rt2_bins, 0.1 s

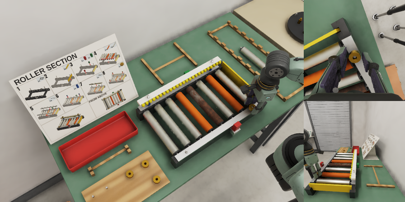R 477 -133 943, 0 0 -100, -90 44 0, 36. Base. Camera 236 486 1815, 46 -29 -84, -55 -84 -2

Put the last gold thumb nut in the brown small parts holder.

0 128 128 128 128 128 116 179 128 128 128
